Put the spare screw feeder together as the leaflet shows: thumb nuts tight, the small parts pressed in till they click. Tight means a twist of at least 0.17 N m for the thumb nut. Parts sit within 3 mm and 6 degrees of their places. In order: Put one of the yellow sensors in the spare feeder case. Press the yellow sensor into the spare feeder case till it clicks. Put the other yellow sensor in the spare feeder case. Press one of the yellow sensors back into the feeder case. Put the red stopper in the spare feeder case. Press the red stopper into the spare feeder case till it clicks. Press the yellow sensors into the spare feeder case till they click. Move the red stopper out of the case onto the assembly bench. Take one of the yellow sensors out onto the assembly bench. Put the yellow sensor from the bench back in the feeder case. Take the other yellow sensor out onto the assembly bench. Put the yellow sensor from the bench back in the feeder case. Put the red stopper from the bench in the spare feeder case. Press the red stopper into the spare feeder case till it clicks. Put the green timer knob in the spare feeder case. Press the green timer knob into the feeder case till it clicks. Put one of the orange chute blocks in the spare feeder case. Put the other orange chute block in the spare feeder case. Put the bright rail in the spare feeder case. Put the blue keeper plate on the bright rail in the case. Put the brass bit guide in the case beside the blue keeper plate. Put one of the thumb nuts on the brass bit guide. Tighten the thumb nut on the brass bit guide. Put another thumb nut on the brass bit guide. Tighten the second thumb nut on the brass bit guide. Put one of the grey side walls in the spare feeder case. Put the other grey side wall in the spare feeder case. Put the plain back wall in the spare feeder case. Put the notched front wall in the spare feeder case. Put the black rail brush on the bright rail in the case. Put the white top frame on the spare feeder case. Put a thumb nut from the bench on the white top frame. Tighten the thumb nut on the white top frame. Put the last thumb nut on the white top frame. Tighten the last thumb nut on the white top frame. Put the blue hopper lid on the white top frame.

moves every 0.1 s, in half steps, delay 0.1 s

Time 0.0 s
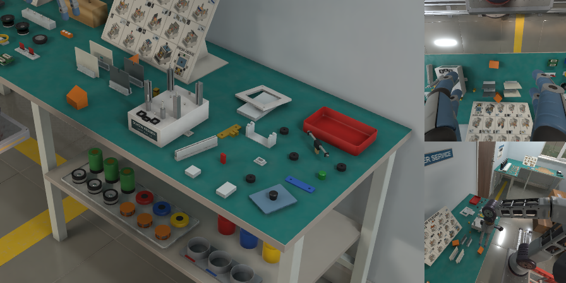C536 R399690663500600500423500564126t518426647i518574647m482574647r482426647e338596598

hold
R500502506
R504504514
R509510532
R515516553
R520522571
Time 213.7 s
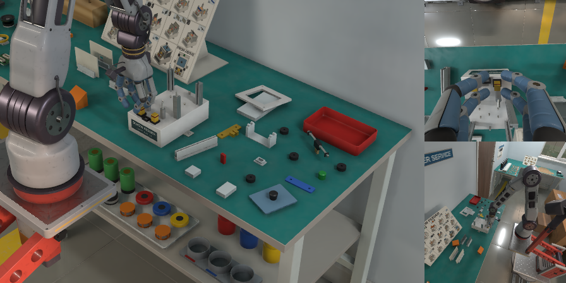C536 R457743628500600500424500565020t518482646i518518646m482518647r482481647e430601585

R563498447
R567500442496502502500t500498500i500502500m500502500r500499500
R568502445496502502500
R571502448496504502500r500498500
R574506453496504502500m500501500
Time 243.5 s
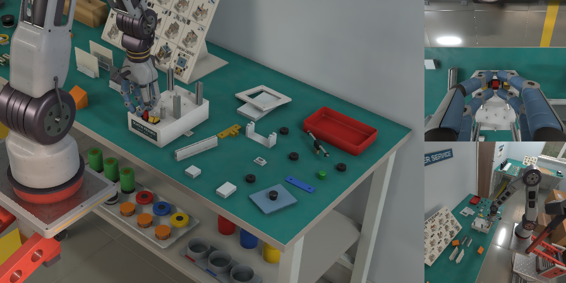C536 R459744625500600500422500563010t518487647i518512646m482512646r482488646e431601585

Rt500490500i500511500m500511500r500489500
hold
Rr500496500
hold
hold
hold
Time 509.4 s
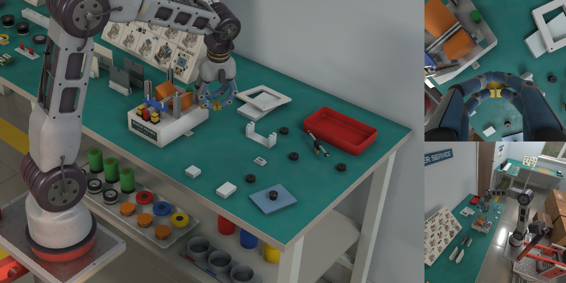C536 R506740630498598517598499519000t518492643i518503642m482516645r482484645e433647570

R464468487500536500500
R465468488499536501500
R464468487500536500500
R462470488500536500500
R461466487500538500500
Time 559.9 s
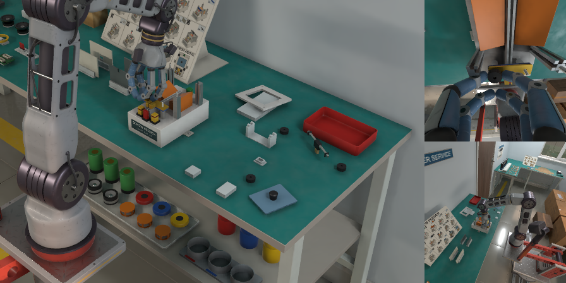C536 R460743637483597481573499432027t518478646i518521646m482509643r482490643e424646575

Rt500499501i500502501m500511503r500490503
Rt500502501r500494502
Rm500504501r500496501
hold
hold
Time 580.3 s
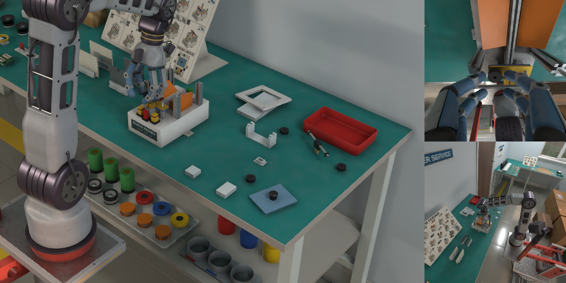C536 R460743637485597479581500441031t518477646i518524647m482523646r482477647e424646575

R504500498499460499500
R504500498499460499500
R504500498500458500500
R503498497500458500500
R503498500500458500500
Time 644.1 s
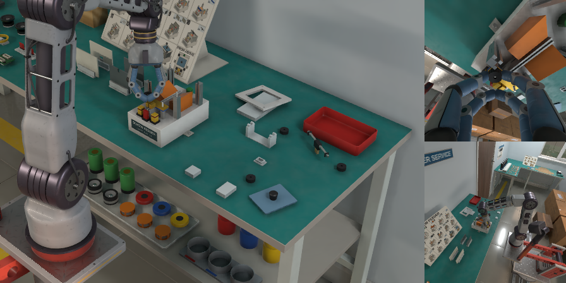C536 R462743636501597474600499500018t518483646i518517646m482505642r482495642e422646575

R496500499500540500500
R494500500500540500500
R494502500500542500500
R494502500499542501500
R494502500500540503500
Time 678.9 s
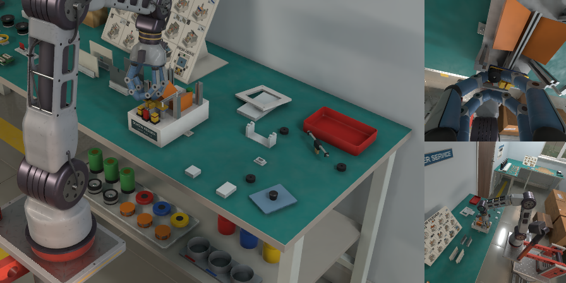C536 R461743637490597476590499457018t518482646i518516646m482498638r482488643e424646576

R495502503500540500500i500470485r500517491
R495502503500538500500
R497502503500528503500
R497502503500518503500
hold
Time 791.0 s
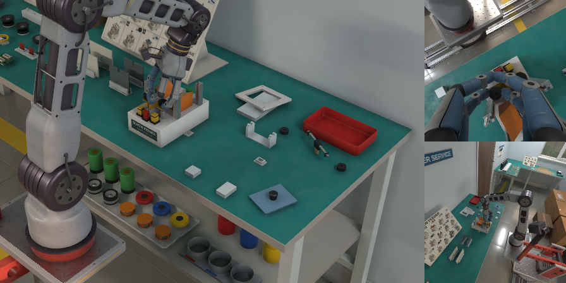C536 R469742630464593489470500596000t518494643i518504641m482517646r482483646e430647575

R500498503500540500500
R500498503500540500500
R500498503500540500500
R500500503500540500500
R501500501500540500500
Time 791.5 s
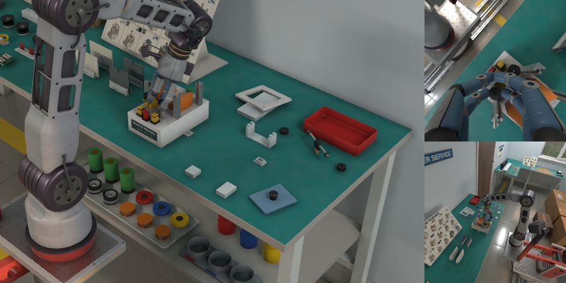C536 R469742631462593502505500600000t518494643i518504641m482517646r482483646e428646571

R501500501500540500500
R501500501501540499500
R500500503500540500500
R500500503500540500500
R502500504500540500500i500484492r500530485
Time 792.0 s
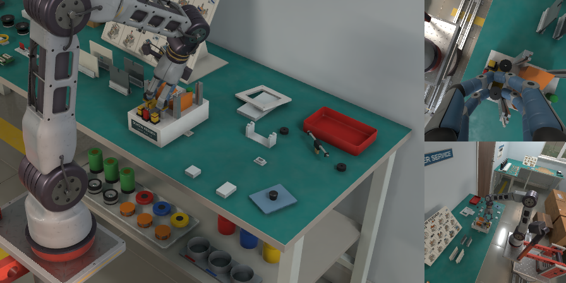C536 R470742632465593515539500592000t518494643i518504641m482517646r482483646e425645567

R501500501500540500500
R501500501500534500500
R500500500500524500500
R500500500500512500500i500485491m500469484
Rt500510494
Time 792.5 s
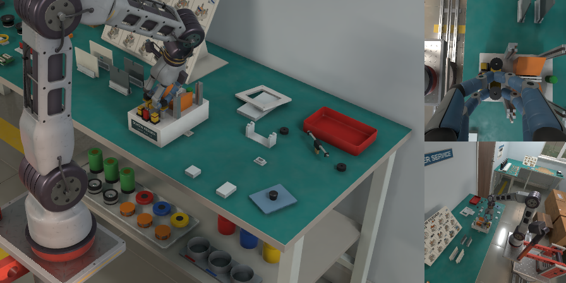C536 R470742633470592524563500578000t518493643i518504642m482517646r482483646e421645564

Ri500485492m500470485
R500500500499500499500
Rt500511494i500484491m500468484
Rt500512494m500468483r500531484
hold
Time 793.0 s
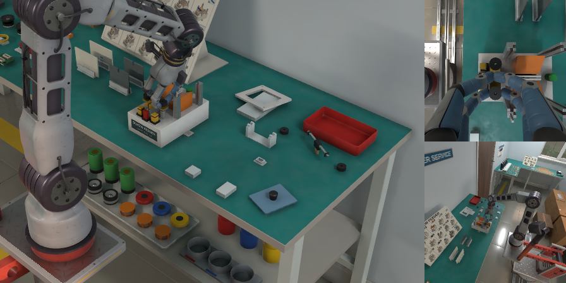C536 R470742633471593524563500578000t518493643i518504641m482517646r482483646e421645564

Rt500505497i500492496m500476489r500523490
Rt500493502i500507502m500493497r500507497
Rt500485504i500518505m500505500r500496500
Rt500485503i500519505m500506500r500494500
Rt500490502m500506500r500494500
Ri500506501m500503500
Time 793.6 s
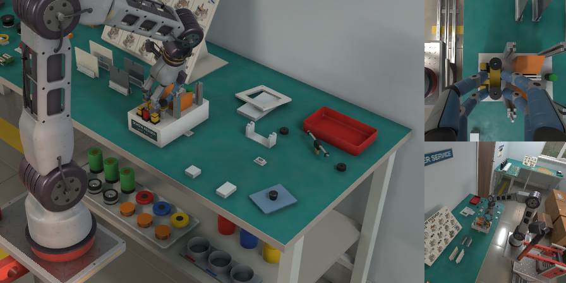C536 R470742633471593524563500578028t518478646i518521646m482522646r482478646e421645564

Rr500499500
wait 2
R499500499500496500500
R499500499500488500500
R499500499500478500500
R500500497500468500500
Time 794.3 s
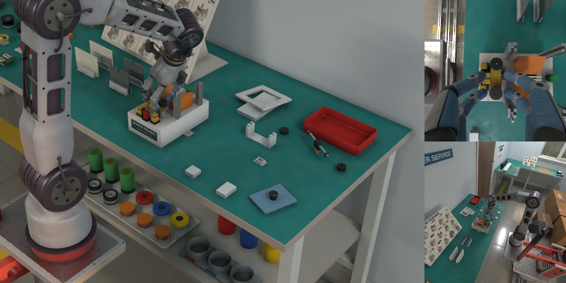C536 R470742633470593522559500581030t518477647i518523646m482524646r482476646e422645565

R500500497500462500500
R500500497500460500500
R499500499500460500500
R498502496500460500500
R498502496499460501500
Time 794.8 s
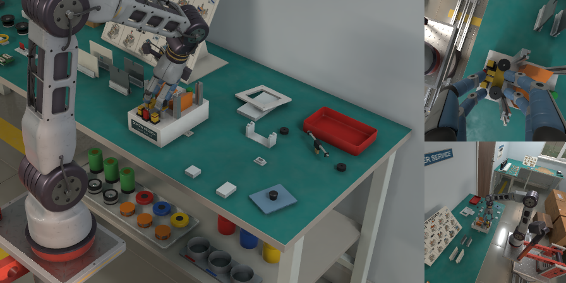C536 R469742632465593511530500595030t518477647i518523646m482524646r482477646e426646569

R500500497500460500500
R500500497500460500500
R500500497500460500500
R500500497500460500500
R500500497500460500500
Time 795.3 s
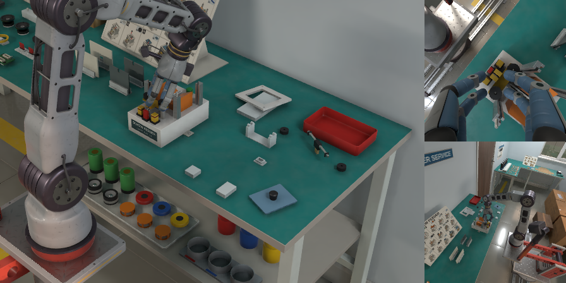C536 R469742631463593499496500600030t518477647i518523646m482524646r482477646e429647573

R501500496500460500500
R501500496499460501500
R503500497500460500500
R503500497500460500500
R503500497500460500500
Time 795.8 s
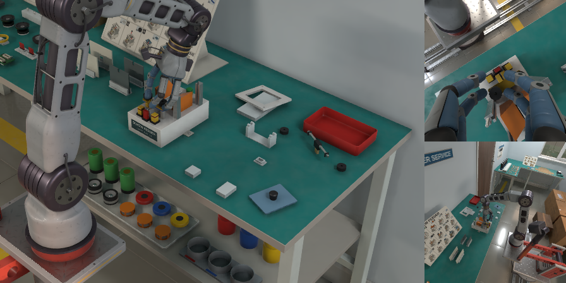C536 R470742629465593486462500592030t518477647i518523646m482524646r482477646e431647576

R501500499500460500500
R501500499500462500500
R501500496499464499500
R500500497499472499500
R501500499500482500500
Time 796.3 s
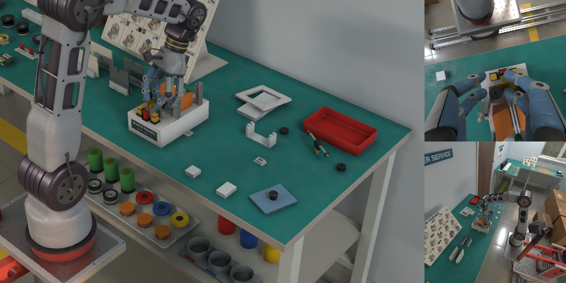C536 R470742628472593475434500575030t518477647i518523646m482524646r482477646e431648578

hold
R500500500
R499500501500500500500
hold
R500500500
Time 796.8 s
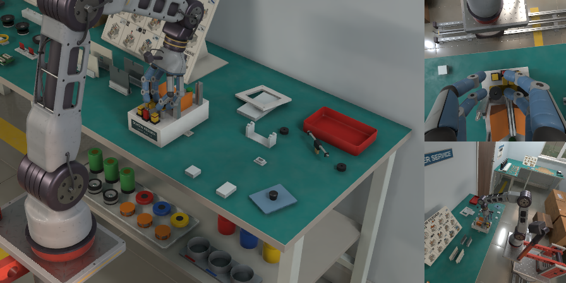C536 R470742628473593474430500571030t518477647i518523646m482524646r482477646e431648578

Rt500504500i500497500m500497500r500502500
Rt500507500i500493500m500494500r500506500
Rt500505500i500495500m500490500r500509500
Rt500505500i500495500m500496500r500504500
Rt500504500i500495500m500501500r500499500
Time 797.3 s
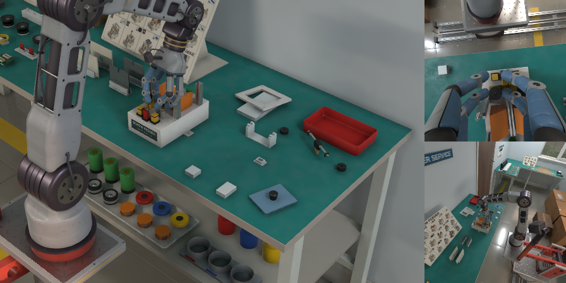C536 R470742628473593474430500571018t518483647i518517647m482519647r482481647e431648578

Rt500503499i500496499m500495498r500505499
Rt500508496i500487494m500484494r500515494
Rt500515492i500478488m500473488r500526488
Rt500518491i500474486m500467484r500532484
Rt500512493i500482490m500468483
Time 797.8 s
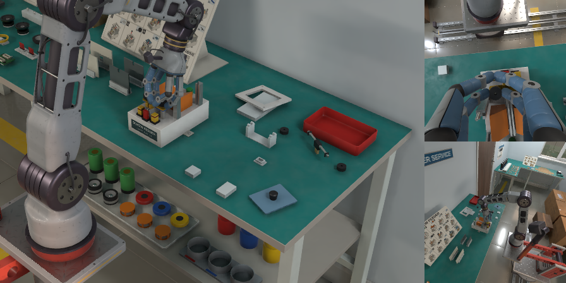C536 R470742628473593474430500571000t518493643i518504641m482517646r482483646e431648578

Rt500512494i500484491
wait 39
R500500500500502500500
R500500500500508500500
R500500500500516500500
R499498501500526500500m500469484
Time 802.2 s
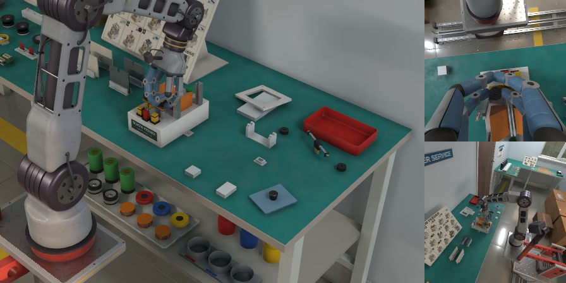C536 R470742628472593475432500574000t518493643i518504641m482517646r482483646e431648578

R499498501500534500500
R497498503500540500500
R497498503500540500500
R500498503500542500500
R500500503500540500500
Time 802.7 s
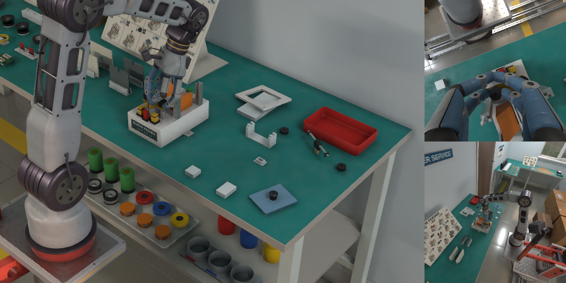C536 R470742629466593484457500590000t518493643i518504641m482517646r482483646e431647576

R500500503500540500500
R500498503500540500500
R500498503500542500500
R500500503500540500500
R501500501501540499500
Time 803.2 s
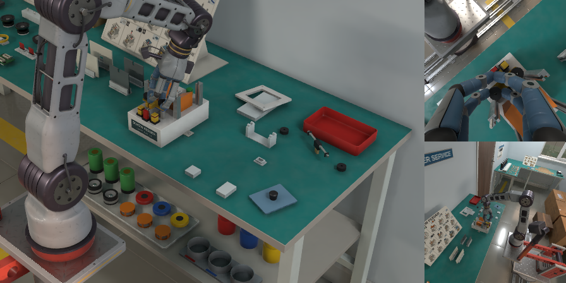C536 R469742631462592497491500600000t518493643i518504641m482517646r482483646e429647573

R501500501500540500500
R501500501499540499500
R500500503500540500500m500468484
R500498503501540499500
R501500501500542500500
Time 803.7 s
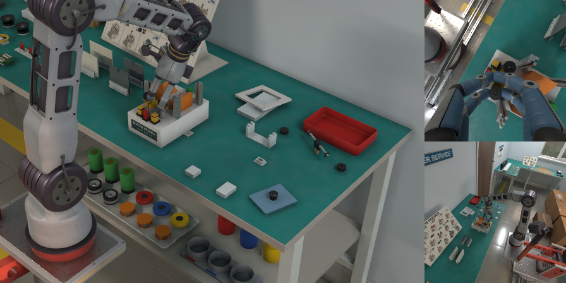C536 R469742632463593510525500597000t518493643i518504641m482517646r482483646e426646569

R501500501500542500500
R501500501500540500500
R501500501500538500500
R501498501499532499500
R501500501499524499500
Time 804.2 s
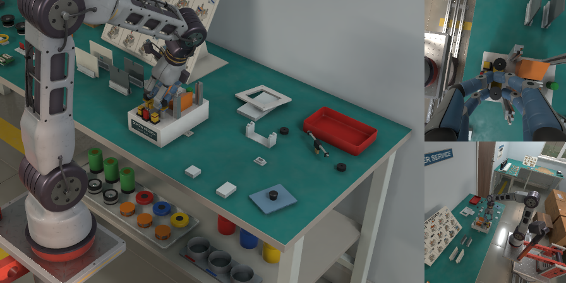C536 R470742633469593522557500582000t518493643i518504641m482517646r482483646e422645565

R500500500500514500500
hold
hold
Rt500511494r500530485
Rt500505497i500492496m500476489r500522490
Rt500493502i500507503m500492497r500507498
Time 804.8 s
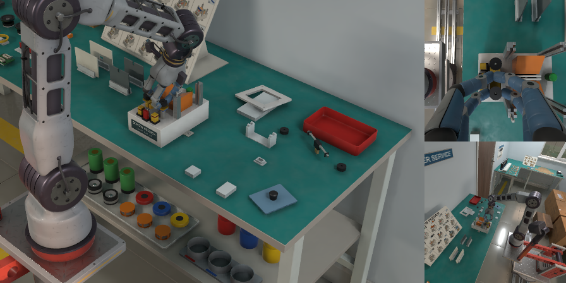C536 R470742633471593524564500577000t518493643i518504641m482518646r482483646e421645564

Rt500485503i500518505m500504500r500495500
Rt500486503i500519505m500505500r500493500
R500500500m500505500r500493500
Rr500496501
Rt500499501m500501500r500499501
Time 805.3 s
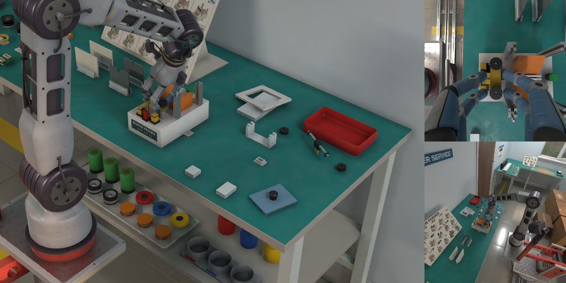C536 R470742633471593524563500577029t518478646i518522646m482523647r482476646e421645564

hold
Rr500501500
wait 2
R500500500500494500500
R499498499500488500500
R499498499500478500500
R499500499500470500500
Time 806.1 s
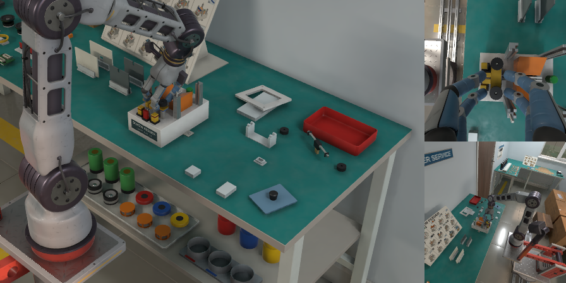C536 R470742633469593522557500582030t518477647i518523646m482524647r482477647e422645565

R501502499500462500500
R500502497500460500500
R500500497500460500500
R500500497500460500500
R500500497500460500500
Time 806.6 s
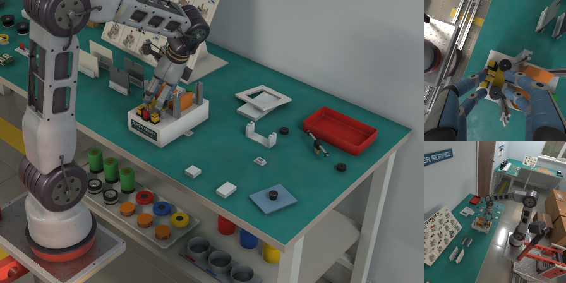C536 R470742632464593511527499596030t518477647i518523646m482524647r482477647e426646569

R498500496500460500500
R498502496499460499500
R500500497499460499500
R500500497500460500500
R500500497499460501500
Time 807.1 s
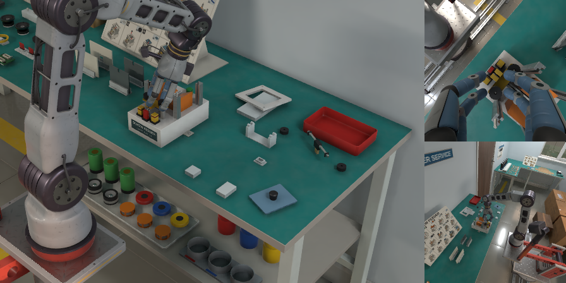C536 R469742631463593497492500600030t518477647i518523646m482524647r482477647e429647573

R500500497499460501500
R500500497500460500500
R501500496500460500500
R503500497500460500500
R503500497500460500500
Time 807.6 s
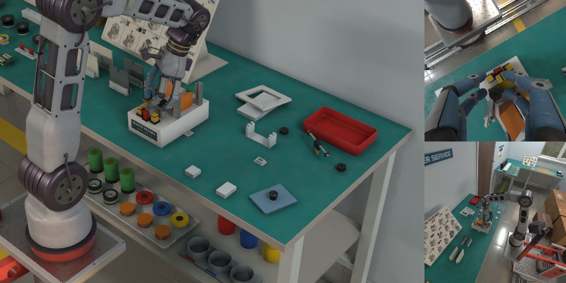C536 R470742629466593485459500591030t518477647i518523646m482524647r482477647e431647576

R500500497500460500500
R500500497500462500500
R503500497500464500500
R501500499500472500500
R501500499500482500500
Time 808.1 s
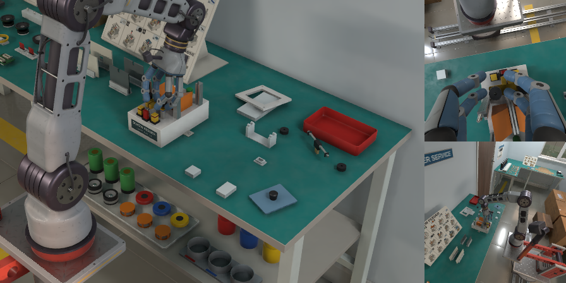C536 R470742628472593475433500574030t518477647i518523646m482524647r482477647e431648578

R500500500500490500500
hold
R500500500
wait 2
Rt500504500i500497500m500497500r500504500
Rt500506500i500494500m500493500r500507500
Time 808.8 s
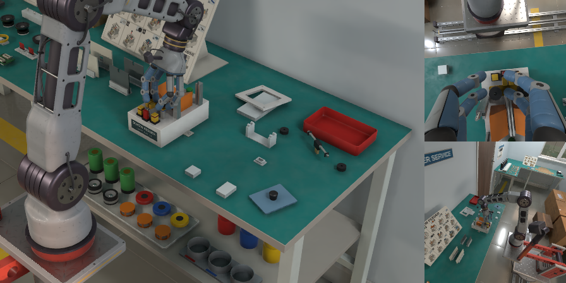C536 R470742628473593474429500571030t518477647i518523646m482524647r482477647e431648578

Ri500491500m500490500r500505500
Rt500506500i500496500m500495500r500505500
Ri500495500m500501500r500500499
Rt500503499i500497499m500494498r500506498
Rt500508496i500487495m500483494r500517494
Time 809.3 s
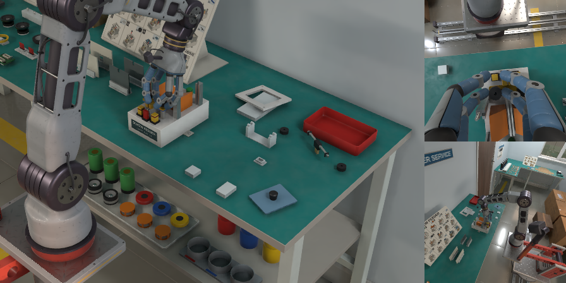C536 R470742628473593474429500571013t518486647i518515646m482519647r482480647e431648578

Rt500515492i500478489m500473488r500527488
Rt500517491i500475486m500467483r500532484
Ri500482490m500468483
Rt500511494i500484491m500469484r500530485
Rt500510495i500485492m500470485
Ri500486492m500471485r500529486
hold
Rm500471486
hold
hold
hold
hold
hold
Rr500528486
Rm500472486
hold
hold
Rm500471486r500529486
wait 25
R501498501500504500500
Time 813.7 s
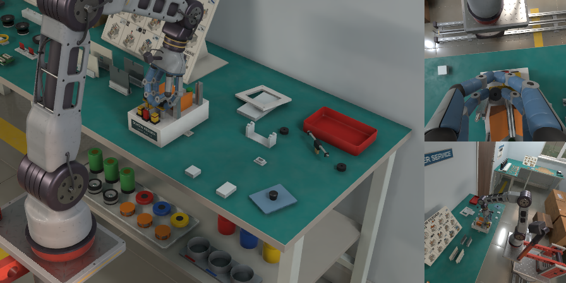C536 R470742628473593474429500571000t518493643i518504642m482517646r482482646e431648578

R500498503500508500500
R500500503501518499500
R502500504501528499500
R502498504500536500500m500472486
R502498504500538500500r500528486
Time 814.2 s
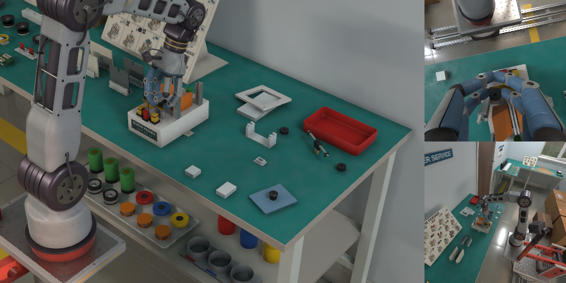C536 R470742629469593479443500582000t518493643i518504642m482517646r482482646e431648577

R502498504500540500500
R500498503500542500500
R500500503500542500500r500529486
R500500503500542497500m500471486
R500500503499540499500
